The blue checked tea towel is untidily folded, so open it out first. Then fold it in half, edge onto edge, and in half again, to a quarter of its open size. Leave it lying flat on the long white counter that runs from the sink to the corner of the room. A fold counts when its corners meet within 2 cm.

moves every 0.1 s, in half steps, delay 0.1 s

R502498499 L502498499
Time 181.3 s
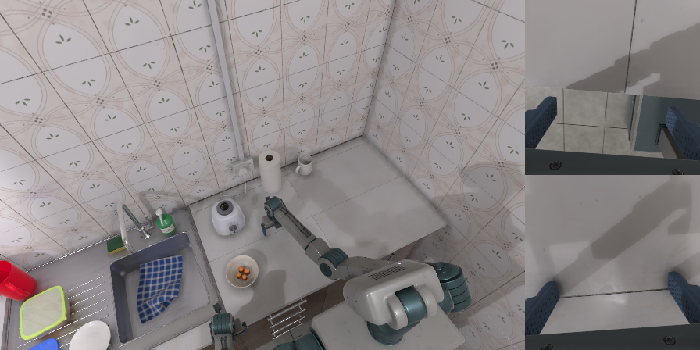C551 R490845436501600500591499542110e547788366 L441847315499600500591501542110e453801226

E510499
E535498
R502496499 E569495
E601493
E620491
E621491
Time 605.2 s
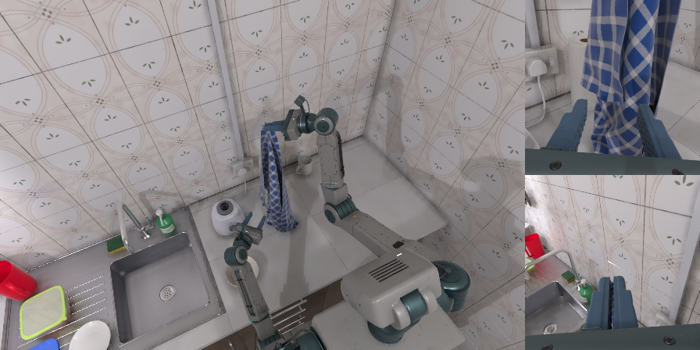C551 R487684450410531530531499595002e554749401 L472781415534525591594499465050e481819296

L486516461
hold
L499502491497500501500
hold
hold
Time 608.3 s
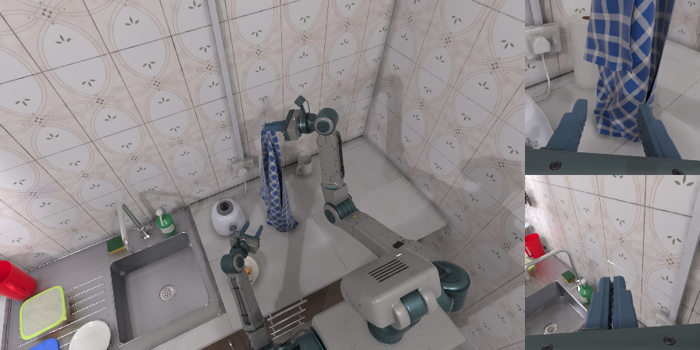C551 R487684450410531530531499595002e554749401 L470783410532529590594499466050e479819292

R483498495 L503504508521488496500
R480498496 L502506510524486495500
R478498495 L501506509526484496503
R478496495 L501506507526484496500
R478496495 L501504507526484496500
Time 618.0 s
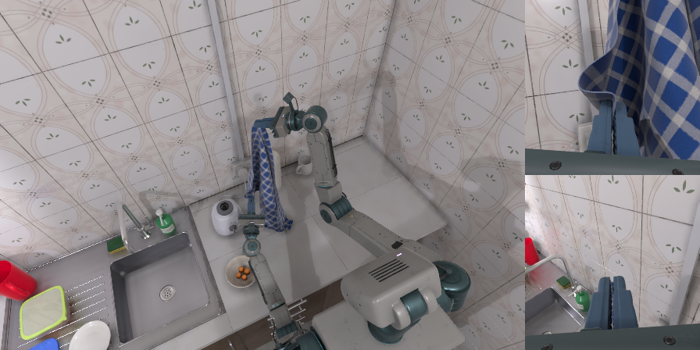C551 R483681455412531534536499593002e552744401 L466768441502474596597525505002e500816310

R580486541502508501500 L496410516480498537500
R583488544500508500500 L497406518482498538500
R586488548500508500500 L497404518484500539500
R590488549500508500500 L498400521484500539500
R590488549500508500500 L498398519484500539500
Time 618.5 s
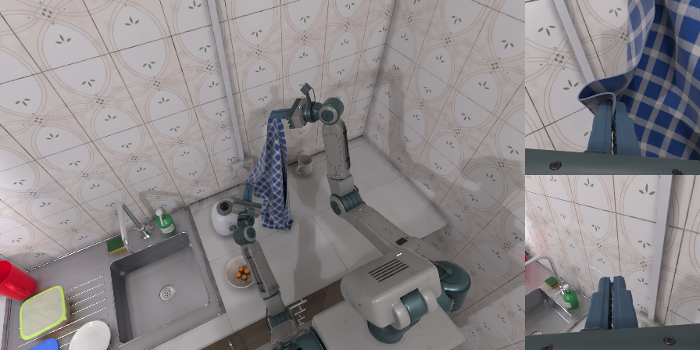C551 R499679465413531539541499591002e564743408 L465751444507487599587549500002e493809322

R591486552500510500500 L500396522484500539500
R591486552500510500500 L504396521484500537500
R589488551500510500500 L502396520484502537500
R588490548500510500500 L502396520484502537500
R586490548500510500500 L501394522486502538500
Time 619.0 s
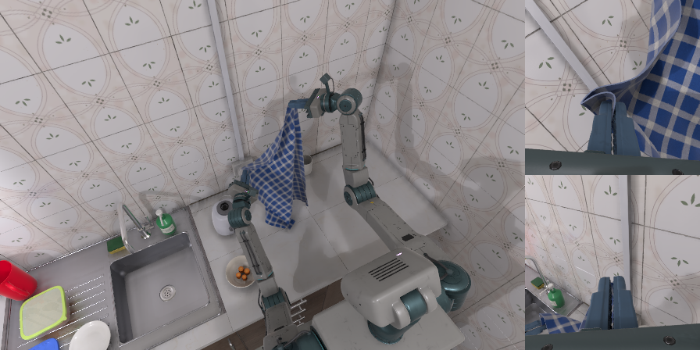C551 R516678476416531544546499589002e577741415 L465731449509500600573568493002e487797338

R586490548502510501500 L501392524489502537500
R586488548502510501500 L503390528489502537500
R586488548502510501500 L506390527490504535500
R585490549500512500500 L508390527490504535500
R584490549500512500500 L510390528491504535500
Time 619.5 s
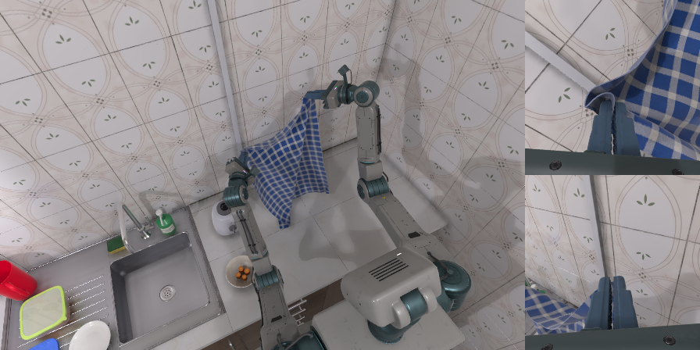C551 R532676486419531550552499585002e590739418 L466711455510511599554583486002e482779353

R581492550500512500500 L510390528491504535500
R577490548500512500500 L508392527491502535500
R577490550500512500500 L510390528491504535500
R575488547500512500500 L511390531492504534500
R575488549501512498500 L511388531493504532500
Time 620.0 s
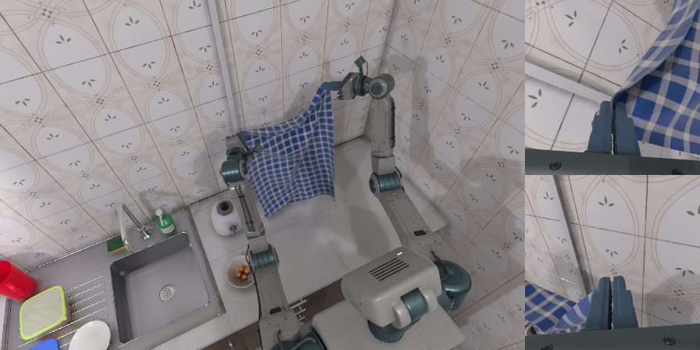C551 R547675497423531556558499581002e600735420 L468691462509519598533592479002e480757364

R574490547501510498500 L512392529494504530500
R563492542500510500500 L510406522495504526500
R549492532500508500500 L508426517496504520500
R529494519 L505452509498502514500
R514494508
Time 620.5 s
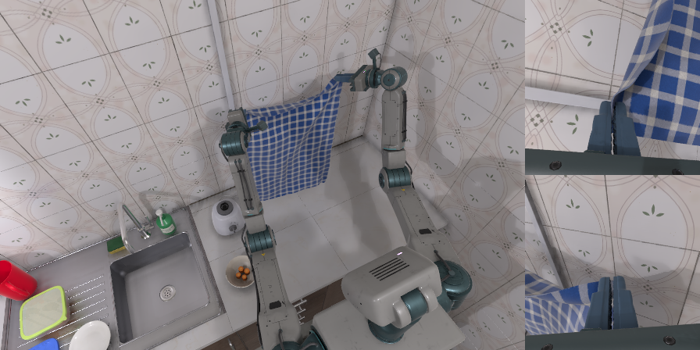C551 R559674505426531560563499578002e606731421 L470674467508525597517595474002e479738369

hold
hold
hold
hold
hold
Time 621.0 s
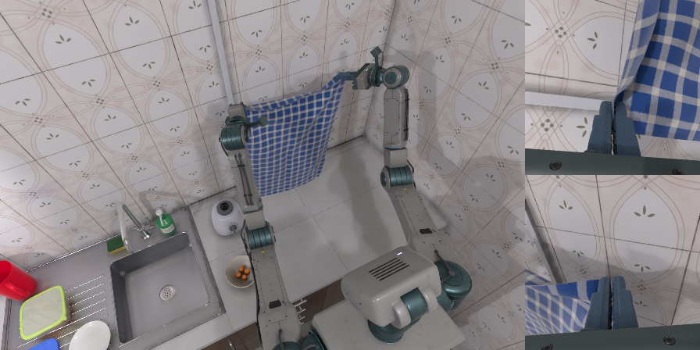C551 R560674506427531560563499577002e607730421 L470673468507525597516595474002e479737370

hold
R496496494 L497496492
R494496493
hold
hold
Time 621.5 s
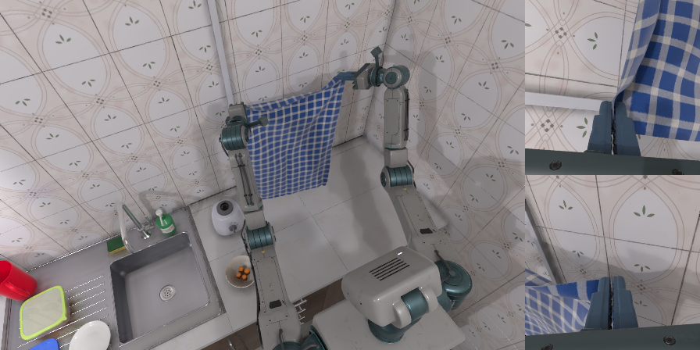C551 R560674506427531560563499577002e607730421 L470673467507525597516595474002e479737369

hold
hold
hold
hold
hold
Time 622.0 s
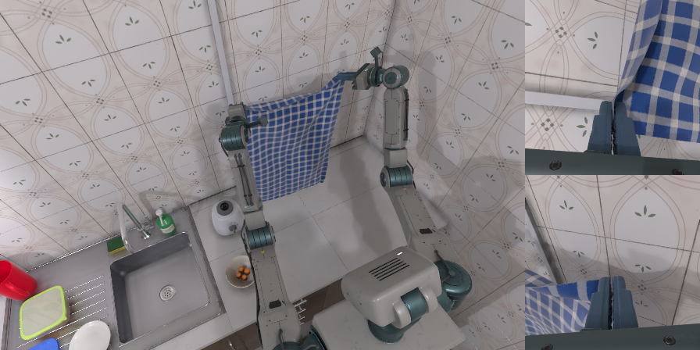C551 R559674506427531560563499577002e607730421 L470673467507525597516595474002e479737369

hold
hold
hold
hold
hold
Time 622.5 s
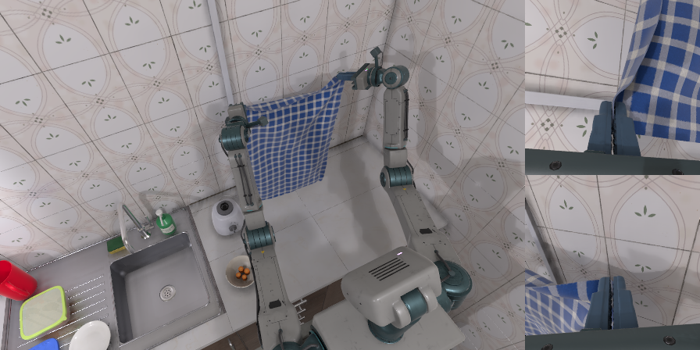C551 R559674506427531560563499577002e607730421 L470673467507525597516595474002e479737369

hold
hold
hold
hold
hold
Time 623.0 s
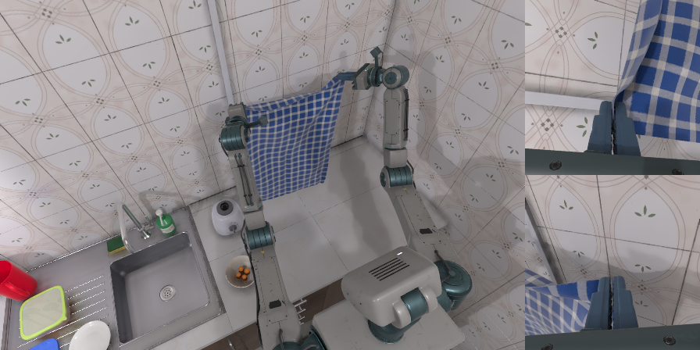C551 R559674506427531560563499577002e607730421 L470673467507525597516595474002e479737369

hold
hold
hold
hold
E495497
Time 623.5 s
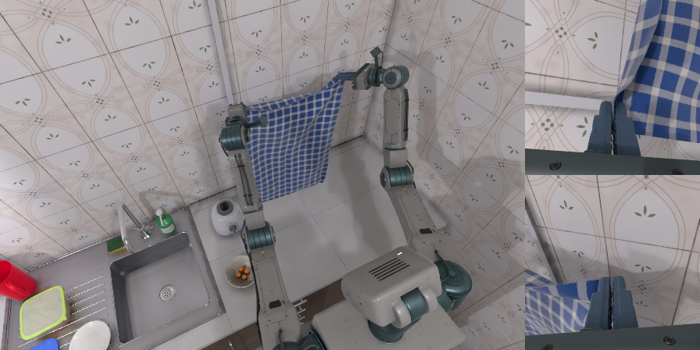C551 R559674506427531560563499577002e607730421 L470673467507525597516595474002e479737369

E478486
E456473
E445466
E454472
hold
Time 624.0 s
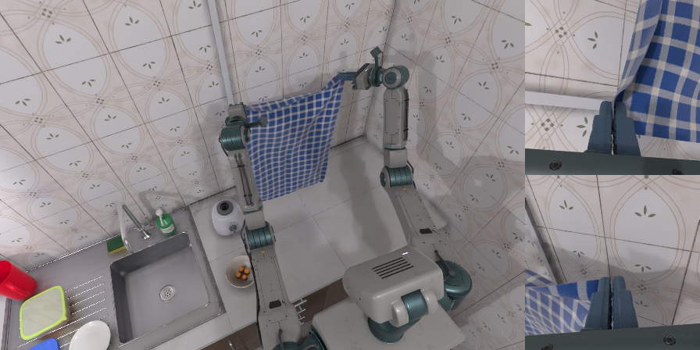C551 R559674506427531560563499577002e607730421 L470673467507525597516595474002e479737369

hold
hold
hold
hold
hold
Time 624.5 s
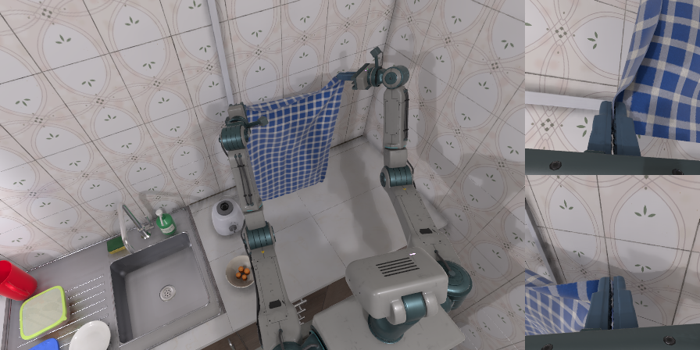C551 R559674506427531560563499577002e607730421 L470673467507525597516595474002e479737369

hold
hold
hold
hold
hold
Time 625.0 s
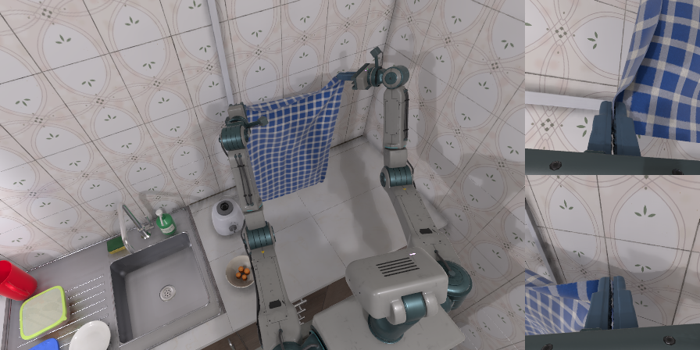C551 R559674506427531560563499577002e607730421 L470673467507525597516595474002e479737369

R500498498502502500500 L501502496500500498500
R504502501502504500500 L504508499499502494500
R509506506502506500500 L510516502499504492500
R515508509502508500500 L515522505498504489500
R518510511500510500500 L517526507498506487500
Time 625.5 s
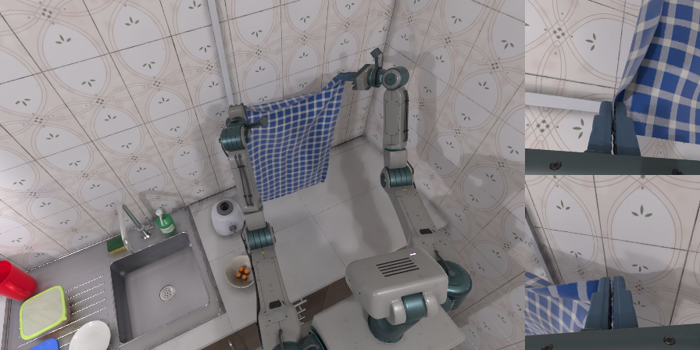C551 R561675507429531563566498575002e607732421 L471676468510525596519594473002e480738369

R520510512500512502500 L519528507498506486500
R520510512502512502500 L519526507498506486500
R518510511502512502500 L517526505498506486500
R514508511502510500500 L516524503498506487500
R511506508502508500500 L512520502500504490500
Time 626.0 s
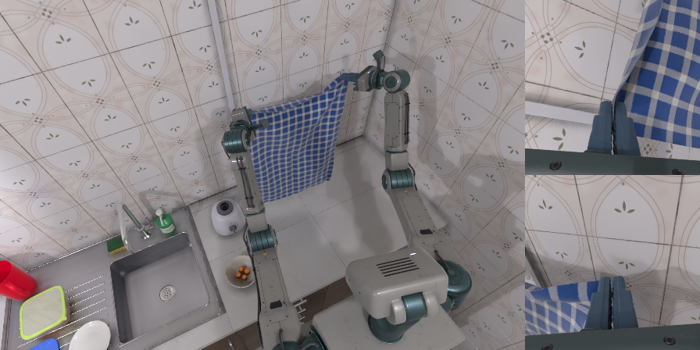C551 R565678511433530568571499570002e609735421 L475682470516525595527592471002e481742369

R508502503
hold
R501498496500502500500
hold
hold
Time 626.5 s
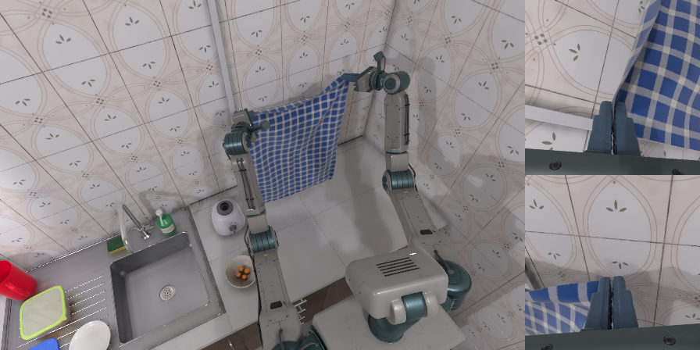C551 R565679511434529570572499569002e609735421 L476683471517525595529591471002e481744369

hold
R499496496
E500512
E500535
E500560
E500571
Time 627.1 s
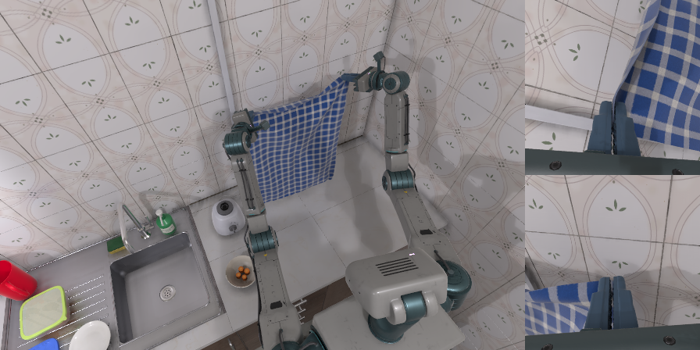C551 R565679511434530569572499569002e609735421 L476683471517525595529591471002e481744369

E500560
hold
hold
hold
hold
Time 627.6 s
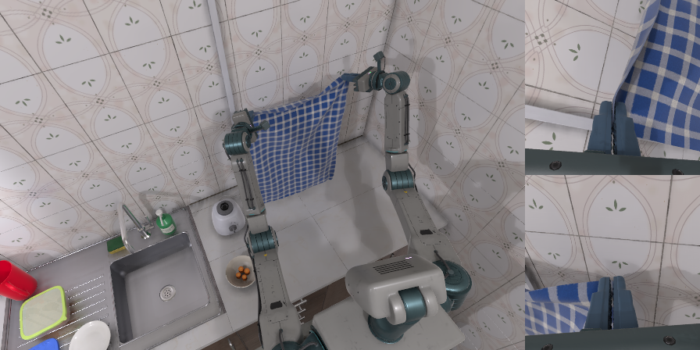C551 R565679511434529569572499569002e609735421 L476683471517525595529591471002e481744369

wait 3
R500506488 L502508488500502500500
R503520480500502500500 L505520483
R510538469500504500500 L511538472499504496500
R513550462502506500500 L514550464499506494500
R518556456502510500500 L518558456496508489500
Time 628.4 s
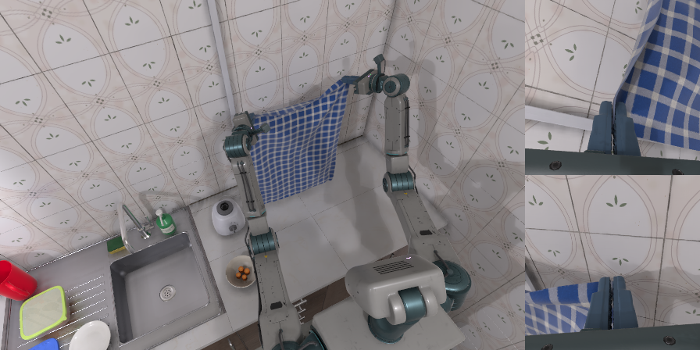C551 R566682509435529570573499568002e612742419 L477687469518525595529591471002e483749367

R519558453504512503500 L519560453497510485500
R521558453504514503500 L519560449495510483500
R521558451504514503500 L520562447493510481500
R519556449506514503500 L520560445493510481500
R522556445506514503500 L522558443493510481500
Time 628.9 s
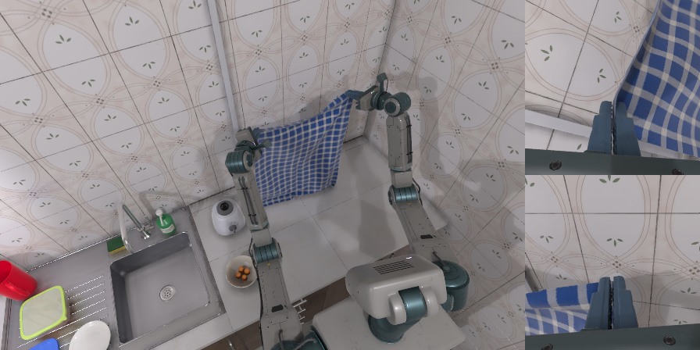C551 R570694501441527576579499562002e620758414 L481699460526525593536587466002e484762363

R520556443506514503500 L525556441493510481500
R521554441504516503500 L527554440493510481500
R519554440504516501500 L527552440493510481500
R519554438504516501500 L525552439493510481500
R519554438504514503500 L523552441493510481500
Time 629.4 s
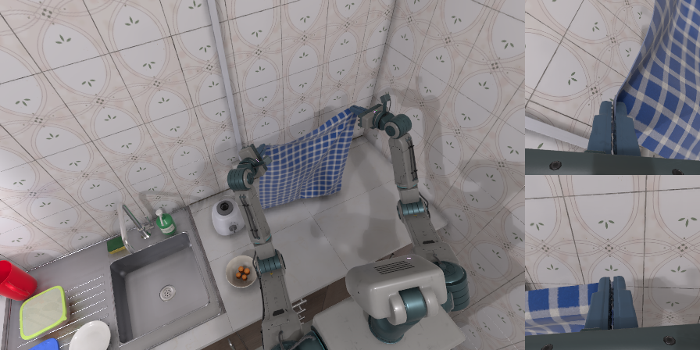C551 R575707490450523583585498552002e630771406 L487711448536525590546579460002e487775357

R521554439504514503500 L523554441493510481500
R521554441506514503500 L523554441493510481500
R523552441506516503500 L525554441494510479500
R523552441506516503500 L525554441494510479500
R525552441504516503500 L525556441493510481500
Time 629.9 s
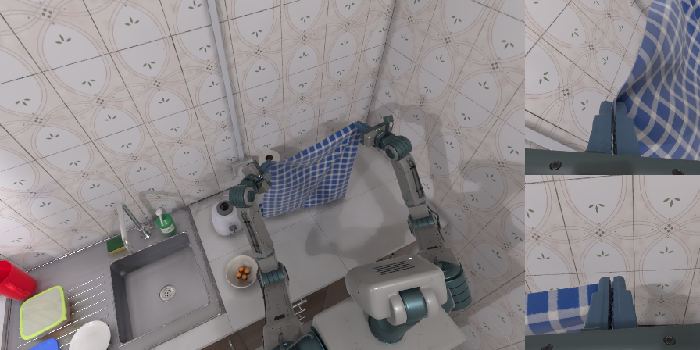C551 R580718479458520589590499543002e642781396 L492722438545523586553571454002e490786349

R523552441504514501500 L523556441493512481500
R524554443504514501500 L525556439493512483500
R522556445506514501500 L525554439493514484500
R524556445506516501500 L527554440491514484500
R522558445506516501500 L527556442490514486500
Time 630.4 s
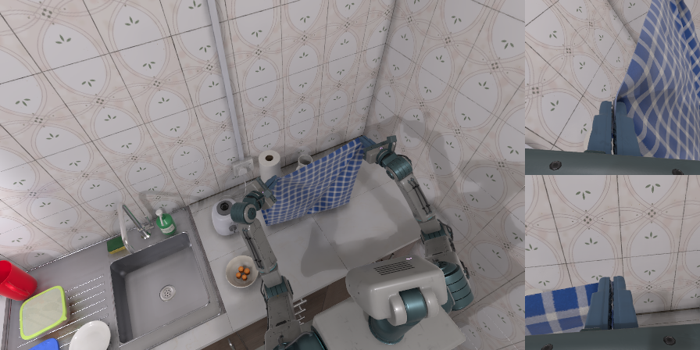C551 R585729469467516593594499534002e653787384 L497733427554521582557562446002e492797339

R522558443506514501500 L527558442490514486500
R522556443506514501500 L527558442490516486500
R524554443506514501500 L525558441490516486500
R524554443506514501500 L523556441492516486500
R524554445506514501500 L522556443492516486500
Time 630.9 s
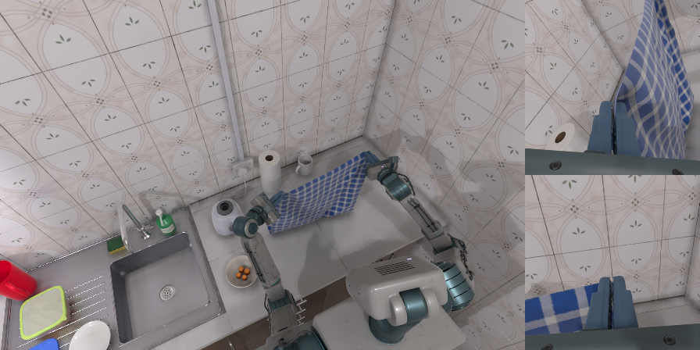C551 R590740459476512596597498525002e662792370 L502745417563520575557553437002e495805329

R522556445506516501500 L522556443490514486500
R522556445506516501500 L522556443490514486500
R522556443506516501500 L523556441490514486500
R524556443506514501500 L523558441490516486500
R522556443506514501500 L523556441490516486500
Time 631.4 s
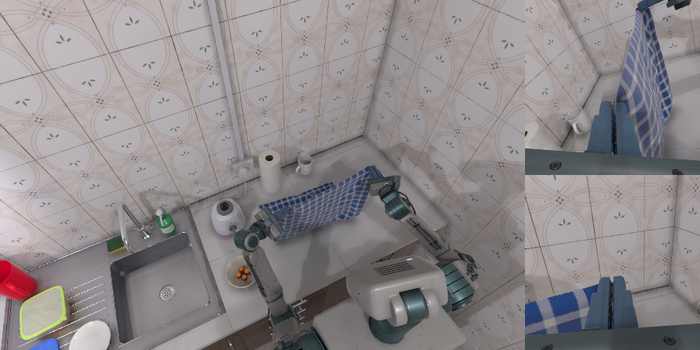C551 R594750450484509598599498516002e666798355 L507755407571519568555545430002e498813317

R522556443506516501500 L523556441492516486500
R522556445506516501500 L522556443492516486500
R522556447506516501500 L522554445492514486500
R520548455504514501500 L519546451492512488500
R517536462504510501500 L516538458494510491500
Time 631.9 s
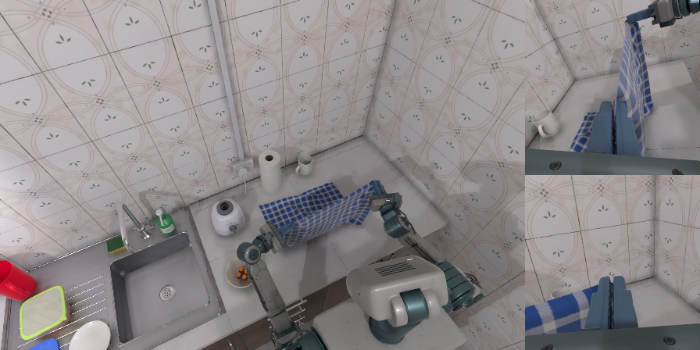C551 R598762439494505600600499506002e665806336 L511766397579515560552536422002e501818304

R512522476 L509524471
hold
L499504492498502498500
hold
hold
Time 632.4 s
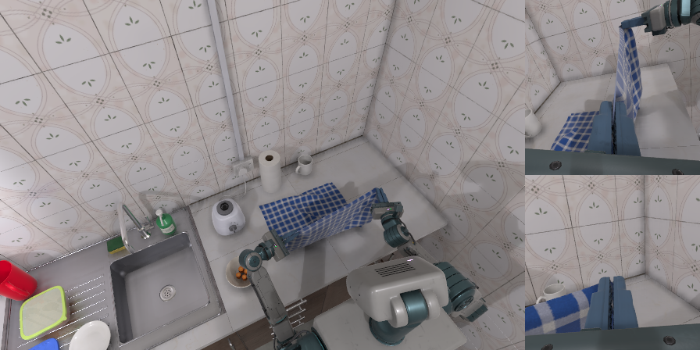C551 R600766436497504600600499503002e665807330 L513771393581514556550533420002e502819300

hold
hold
E500501
E500511
E500523
